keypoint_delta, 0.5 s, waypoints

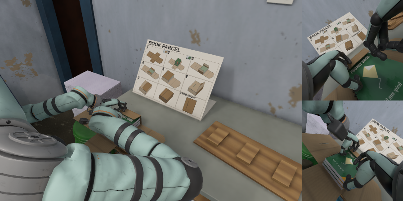R -149 546 582, -16 96 21, 36 -15 92, 23, tips 14 15 91, 14 64 91, 6 36 63. L -141 567 684, 38 93 -2, -71 28 -64, 25, tips 13 -13 90, 13 -65 91, 5 -37 62. Base. Camera 1433, 0 58 82, 100 0 0

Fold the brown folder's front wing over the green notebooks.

R476509458526505506498493518t500499500i499501500m500500500 L501507501497502499503498505t496502501i499500500m500500500 B500500500
